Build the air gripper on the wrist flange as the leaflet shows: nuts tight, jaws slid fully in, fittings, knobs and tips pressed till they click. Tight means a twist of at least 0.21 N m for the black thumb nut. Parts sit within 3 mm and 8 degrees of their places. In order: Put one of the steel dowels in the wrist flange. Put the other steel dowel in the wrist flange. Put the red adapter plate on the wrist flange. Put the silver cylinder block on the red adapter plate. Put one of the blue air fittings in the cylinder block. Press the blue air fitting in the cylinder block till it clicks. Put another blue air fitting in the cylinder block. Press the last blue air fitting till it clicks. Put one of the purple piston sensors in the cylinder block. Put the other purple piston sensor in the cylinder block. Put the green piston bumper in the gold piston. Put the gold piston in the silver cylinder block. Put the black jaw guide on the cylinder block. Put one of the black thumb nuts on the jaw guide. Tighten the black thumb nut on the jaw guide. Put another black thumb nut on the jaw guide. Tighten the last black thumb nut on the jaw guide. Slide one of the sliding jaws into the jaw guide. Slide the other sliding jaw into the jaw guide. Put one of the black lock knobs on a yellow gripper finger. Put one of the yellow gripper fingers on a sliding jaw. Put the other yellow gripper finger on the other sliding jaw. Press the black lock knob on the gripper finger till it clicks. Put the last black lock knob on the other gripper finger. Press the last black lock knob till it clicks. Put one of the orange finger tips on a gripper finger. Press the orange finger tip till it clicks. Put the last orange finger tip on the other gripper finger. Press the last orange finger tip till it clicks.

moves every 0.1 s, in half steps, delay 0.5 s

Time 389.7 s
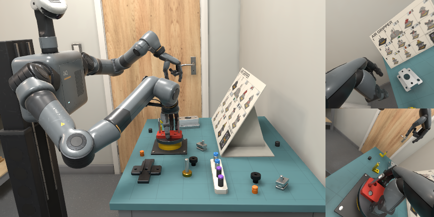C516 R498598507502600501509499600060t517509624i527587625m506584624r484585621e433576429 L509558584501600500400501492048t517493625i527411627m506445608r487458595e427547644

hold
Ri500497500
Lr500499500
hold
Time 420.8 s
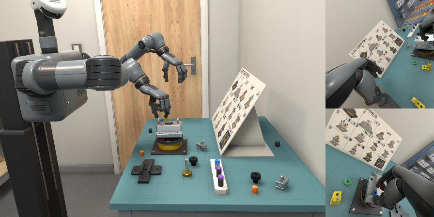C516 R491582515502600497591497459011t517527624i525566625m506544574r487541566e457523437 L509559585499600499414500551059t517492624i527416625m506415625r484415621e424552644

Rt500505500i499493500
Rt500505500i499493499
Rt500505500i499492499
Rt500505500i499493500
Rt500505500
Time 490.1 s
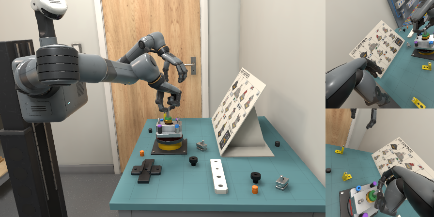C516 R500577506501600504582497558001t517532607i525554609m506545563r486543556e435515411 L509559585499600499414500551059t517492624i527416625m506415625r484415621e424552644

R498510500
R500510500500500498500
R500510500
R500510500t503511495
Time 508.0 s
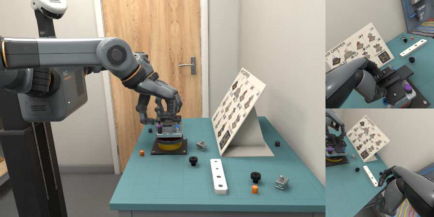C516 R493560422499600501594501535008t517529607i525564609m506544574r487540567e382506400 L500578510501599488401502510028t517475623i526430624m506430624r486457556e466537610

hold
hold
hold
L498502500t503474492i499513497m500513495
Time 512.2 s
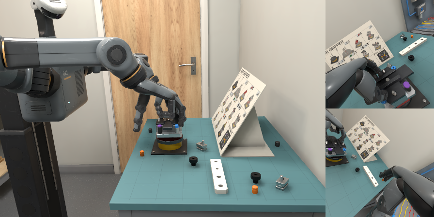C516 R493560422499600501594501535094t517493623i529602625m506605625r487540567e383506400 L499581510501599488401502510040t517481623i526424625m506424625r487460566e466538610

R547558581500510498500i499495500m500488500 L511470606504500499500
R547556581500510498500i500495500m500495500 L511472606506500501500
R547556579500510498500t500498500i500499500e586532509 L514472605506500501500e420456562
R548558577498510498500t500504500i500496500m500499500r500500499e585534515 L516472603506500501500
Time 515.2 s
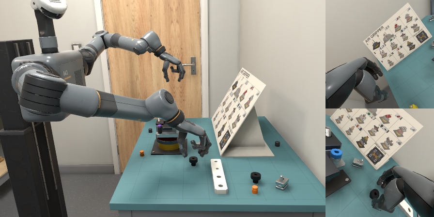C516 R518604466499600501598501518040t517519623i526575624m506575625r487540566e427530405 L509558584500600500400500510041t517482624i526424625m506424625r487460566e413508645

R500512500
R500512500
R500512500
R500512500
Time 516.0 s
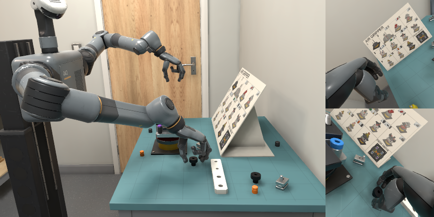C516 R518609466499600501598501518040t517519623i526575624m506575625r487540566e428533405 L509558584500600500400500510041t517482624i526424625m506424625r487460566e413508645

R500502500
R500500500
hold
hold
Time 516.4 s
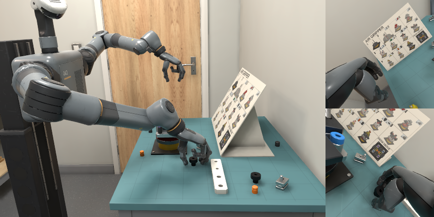C516 R518612466499600501598501518040t517519623i526575624m506575625r487540566e428534405 L509558584500600500400500510041t517482624i526424625m506424625r487460566e413508645

hold
hold
hold
R498488500
R496478499
R498480502
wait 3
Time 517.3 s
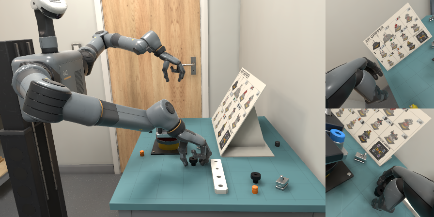C516 R518612466499600501598501518040t517519623i526575624m506575625r487540566e428534405 L509558584500600500400500510041t517482624i526424625m506424625r487460566e413508645

Rt500505500i500496500m500495500
hold
Ri500496500m500495500
Rt500504500i500496500m500495500
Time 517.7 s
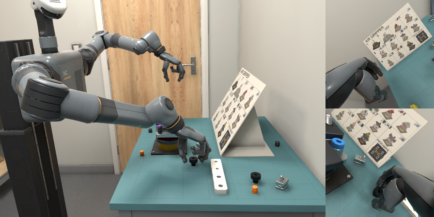C516 R518609466499600501598501518040t517519623i526575624m506575625r487540566e428532405 L509558584500600500400500510041t517482624i526424625m506424625r487460566e413508645

Ri500496500m500495500
Rt500503500i500496500m500495500
Rt500504500i500496500m500495500
Rt500499500i500496500m500500499
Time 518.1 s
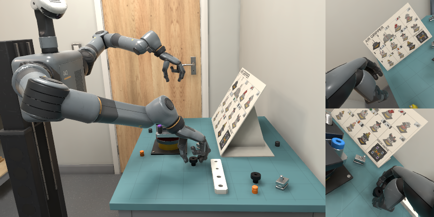C516 R518609466499600501598501518031t517523623i526571624m506570625r487540566e428532405 L509558584500600500400500510041t517482624i526424625m506424625r487460566e413508645

Rt500504499i500499500m500498499
Rt501512497i500496499m500495498r500500498
Rt502519495i500493498m500491497r500500497
Rt501514496i500494498m500493497r500500497
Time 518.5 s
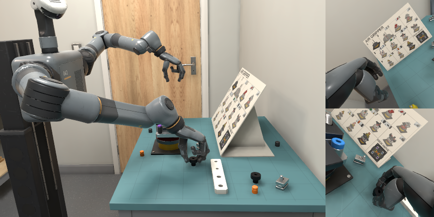C516 R518609466499600501598501518025t517525624i525567625m506566625r487540566e428532405 L509558584500600500400500510041t517482624i526424625m506424625r487460566e413508645

Rt501514497i499493498m500492498r500500497
Rr500500497
Rr500500497
Rr500500497
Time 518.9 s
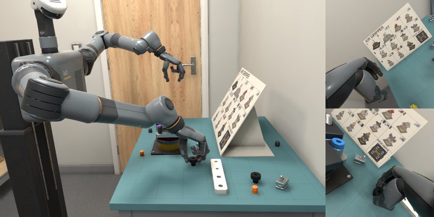C516 R518609466499600501598501518022t517527623i525566625m506565624r487540565e428532405 L509558584500600500400500510041t517482624i526424625m506424625r487460566e413508645

hold
R500492500t502515496m500492497r500501497
R500478500
R499458506
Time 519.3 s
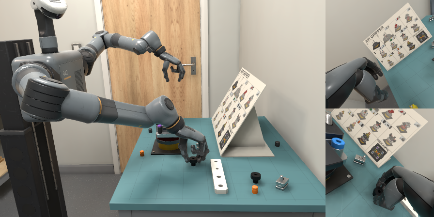C516 R518609466499600501598501518022t517527623i525566624m506565625r487540561e428532405 L509558584500600500400500510041t517482624i526424625m506424625r487460566e413508645

R495442515500502500500r500501499
R489432533
R485428556500504502500
R482426572500504502500e524472515
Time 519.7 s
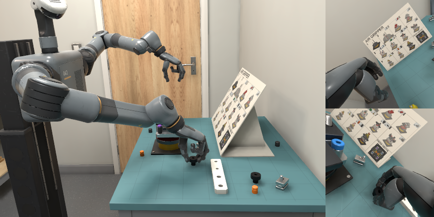C516 R518607466499600501598501518022t517527623i525566624m506565625r487541557e427531405 L509558584500600500400500510041t517482624i526424625m506424625r487460566e413508645

R480426580500504502500t502516496i499492498r500501500e531472520
R478428581500506500500t502518495i499491498m500490496e535474527
R478428581500506500500t502520494e540478533
R478432579i499490497e542476537
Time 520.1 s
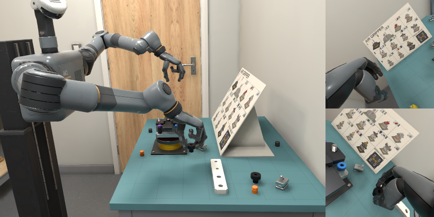C516 R516593473499600501599501516022t517527623i525566624m506565625r487542557e428527405 L509558584500600500400500510041t517482624i526424625m506424625r487460566e413508645

R480438578500504500500
R483464566
R488500549500502502500
R492526529
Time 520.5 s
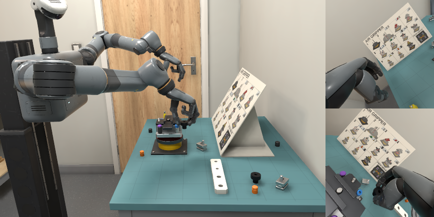C516 R512578490499600501599501512021t517527623i525566625m506564625r486543557e436521411 L509558584500600500400500510041t517482624i526424625m506424625r487460566e413508645

R498532512
R500524502500500498500
hold
hold
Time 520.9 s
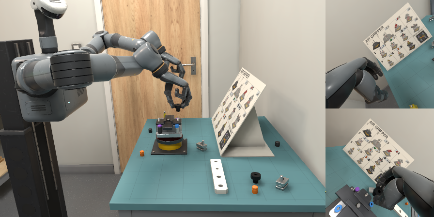C516 R508570504498600500599502510021t517527623i525566624m506564625r486543557e443519418 L509558584500600500400500510041t517482624i526424625m506424625r487460566e413508645

R500500500
hold
hold
R500500500496500499500
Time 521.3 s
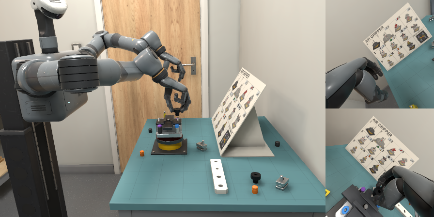C516 R508575506499600501600501510021t517527623i525566624m506564625r486543557e445521419 L509558584500600500400500510041t517482624i526424625m506424625r487460566e413508645

R500502500496500497500
R500504500
R500508500
R500510500
R500510500
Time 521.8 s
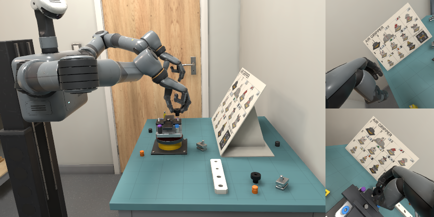C516 R508575505499600500600501510021t517527623i525566624m506564625r486543557e445521420 L509558584500600500400500510041t517482624i526424625m506424625r487460566e413508645

R500508500
R500510500
R498510500
R498506500
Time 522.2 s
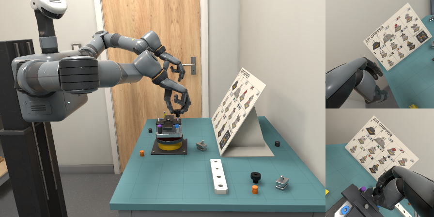C516 R508576506500600499600500510021t517527623i525566624m506564625r486543557e445522420 L509558584500600500400500510041t517482624i526424625m506424625r487460566e413508645

hold
R498500502
hold
hold
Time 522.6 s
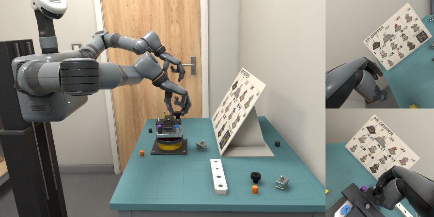C516 R508578505500600499600500510021t517527623i525566624m506564625r486543557e445523420 L509558584500600500400500510041t517482624i526424625m506424625r487460566e413508645

Rt502510498i500495499m500494498
Rt501500500i500499500m500499500
Rt500499500i500501500m500501500
Rt500499500i500502500m500501500
Rt500498500i500502500m500502500
Rt500497500i500502500m500502500
R500500502t500494500i501506500m500508499r500499504
Rm500508499r500498506
Ri500503500r500498507
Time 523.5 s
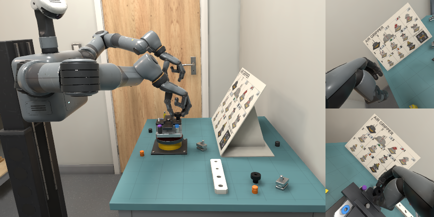C516 R508579505500600499600500510025t517526624i525568625m506567625r486543557e445523419 L509558584500600500400500510041t517482624i526424625m506424625r487460566e413508645

Rm500501500r500499505
Rm500499500r500499504
hold
Rm500499500
Rr500500501
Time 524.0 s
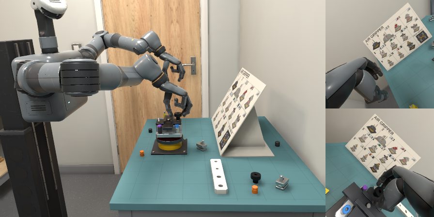C516 R508579506500600499600500510037t516520624i526574625m506575624r487541561e445523420 L509558584500600500400500510041t517482624i526424625m506424625r487460566e413508645

hold
R491502492
R480504478502500502500
R476504469
R480504469
R487504471i499493499
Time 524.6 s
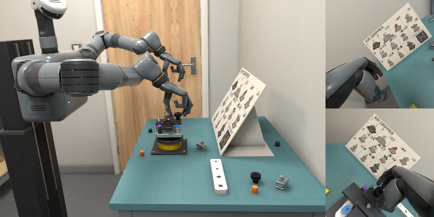C516 R508579506500600499600500510038t516520624i526574625m506574624r487540566e445523420 L509558584500600500400500510041t517482624i526424625m506424625r487460566e413508645

R496502471i499489499
R521500486i499489499e498496498
R555498511i500495499e529496528
R562500529i500501500
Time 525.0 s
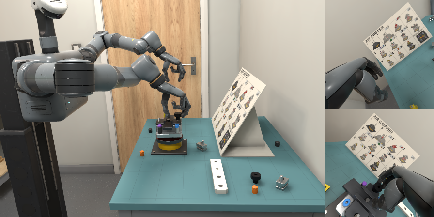C516 R505579501499600500600501510042t516520624i527582625m506574624r487540567e441523415 L509558584500600500400500510041t517482624i526424625m506424625r487460566e413508645

R536502534
R504500529i500503501
R484496527
R485498532t506503500i500501500
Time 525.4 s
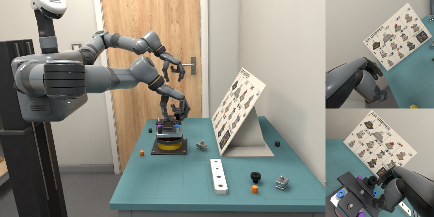C516 R507579497499600500600501510037t516519624i526571624m506574624r487540567e441523415 L508558584500600500400500510041t517482624i526424625m506424625r487460566e414508645

R501498535t507504500
R511498537t507506500
R507498534t506510500 L503502505
R482500527t503511499
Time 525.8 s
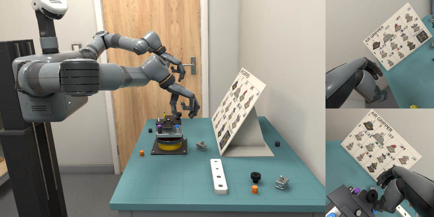C516 R513580502498600499600502510040t512517623i526574625m506574624r487540567e446523420 L509558584500600500401500510041t517482624i526424625m506424625r487460566e414508645

R443500519t499503500 L499500496
R432498505t497498500 L497498495
R458498485e482490478
R491502474
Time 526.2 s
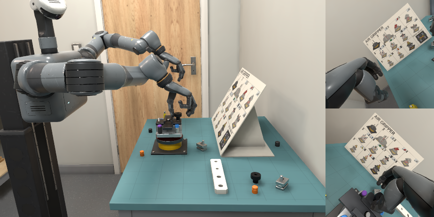C516 R513580510499600499599501510041t519516624i526574625m506574624r487540567e450524425 L509558584500600500400500510041t517482624i526424625m506424625r487460566e413508645

R510502471500502502500
R514502462
R509502455m500495499 L500498492
R500502457m500491499
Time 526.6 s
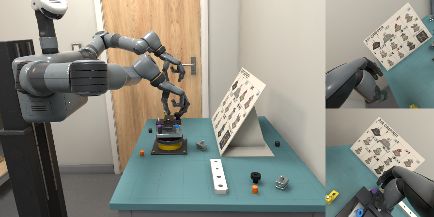C516 R503579513499600500600501510036t518521624i526574625m506574624r487540567e448524422 L509558584500600500400500510041t517482624i526424625m506424625r487460566e413508645

R497502465m500489498
R494502470m500491498
R489502475i499491499m500496499 L497498504
R491502474i499488499m500502500
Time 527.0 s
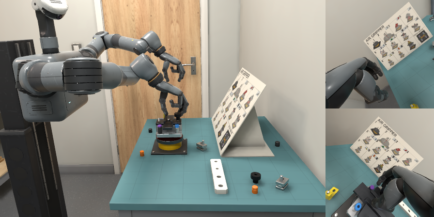C516 R504579508499600500599501510041t517520624i526574625m506581626r487540567e445523419 L509559585500600500400500510041t517482624i526424625m506424625r487460566e413508645

R498502471i499486499m500503501
R520500484i499487499m500503501
R555498511i500495500 L498500502
R563500531i500503500m500501500e542504537 L501502504
